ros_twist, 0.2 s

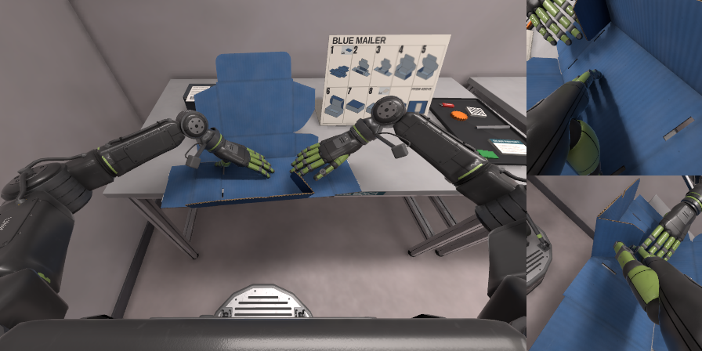R 460 -194 849, -1 2 -100, -16 99 2, 29, tips 55 104 74, 27 143 97, 5 153 102, -18 145 97, -40 123 85. L 480 79 811, 3 4 -100, 2 100 4, 96, tips -21 27 105, 27 -142 97, 5 -156 98, -17 -145 97, -39 -125 84. Base. Head 0 52. Camera 96 -2 1309, 61 0 -79, 0 -100 0

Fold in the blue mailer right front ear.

right_twist: {linear: {x: -0.003, y: 0.025, z: 0.000}, angular: {x: -0.01, y: -0.01, z: 0.12}}
right_gripper: {position: 0.030}
right_thumb: {thumb_x: 0.000, thumb_y: 0.000, thumb_z: 0.000}
right_index: {index_x: 0.000, index_y: 0.000, index_z: 0.000}
right_middle: {middle_x: 0.000, middle_y: 0.000, middle_z: 0.000}
right_ring: {ring_x: 0.000, ring_y: 0.000, ring_z: 0.000}
right_little: {little_x: 0.000, little_y: 0.000, little_z: 0.000}
left_twist: {linear: {x: 0.000, y: 0.000, z: 0.000}, angular: {x: 0.00, y: 0.00, z: 0.00}}
left_gripper: {position: 0.096}
left_thumb: {thumb_x: 0.000, thumb_y: 0.000, thumb_z: 0.000}
left_index: {index_x: 0.000, index_y: 0.000, index_z: 0.000}
left_middle: {middle_x: 0.000, middle_y: 0.000, middle_z: 0.000}
left_ring: {ring_x: 0.000, ring_y: 0.000, ring_z: 0.000}
left_little: {little_x: 0.000, little_y: 0.000, little_z: 0.000}
cmd_vel: {linear: {x: 0.000, y: 0.000}, angular: {z: 0.00}}
head: {pan: 0.00, tilt: 0.00}
